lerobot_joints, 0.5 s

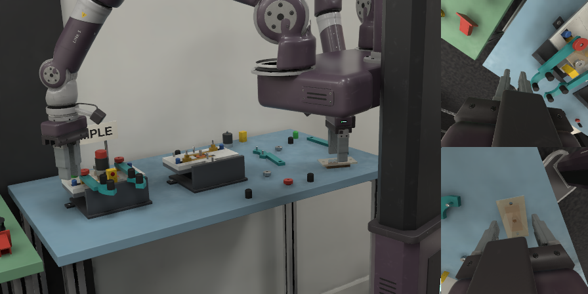R joints 25 42 56 102 -1 -21 103, 243 -271 39, 1 0 -100, -80 61 -1, 72. L joints 37 56 18 71 -1 34 -20, 444 480 141, 1 1 -100, 28 -96 -1, 21. Torso joints 903. Base. Camera -671 1072 527, 70 -66 -27, -70 -71 -5
{"right_j1.pos": 24.8, "right_j2.pos": 41.6, "right_j3.pos": 56.4, "right_j4.pos": 102.1, "right_j5.pos": -1.0, "right_j6.pos": -20.7, "right_j7.pos": 103.4, "right_grip.pos": 77, "left_j1.pos": 37.0, "left_j2.pos": 55.6, "left_j3.pos": 18.3, "left_j4.pos": 70.9, "left_j5.pos": -0.6, "left_j6.pos": 34.5, "left_j7.pos": -20.5, "left_grip.pos": 22, "t1.pos": 903.3, "forward.pos": 0.0, "left.pos": 0.0, "turn_left.pos": 0.0}

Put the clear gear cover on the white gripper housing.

{"right_j1.pos": 23.5, "right_j2.pos": 44.6, "right_j3.pos": 56.8, "right_j4.pos": 99.2, "right_j5.pos": 0.4, "right_j6.pos": -21.4, "right_j7.pos": 102.9, "right_grip.pos": 77, "left_j1.pos": 37.0, "left_j2.pos": 55.6, "left_j3.pos": 18.3, "left_j4.pos": 70.9, "left_j5.pos": -0.6, "left_j6.pos": 34.4, "left_j7.pos": -20.5, "left_grip.pos": 22, "t1.pos": 903.3, "forward.pos": 0.1, "left.pos": -0.1, "turn_left.pos": 0.0}
